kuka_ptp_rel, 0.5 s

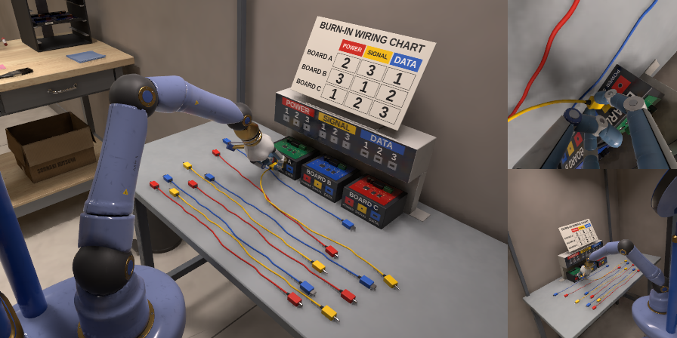R joints -42 33 -35 94 20 26 1, 664 138 898, 55 0 -84, 84 1 55, 22, tips 0 28 100, 14 4 144, -14 4 144. Torso joints 415. Base. Camera -133 -618 1569, 59 61 -53, 73 -68 3

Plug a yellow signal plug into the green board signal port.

PTP_REL {A1 0.96, A2 1.02, A3 0.49, A4 -1.70, A5 0.33, A6 0.65, A7 -0.23}
GRIP(7.0)
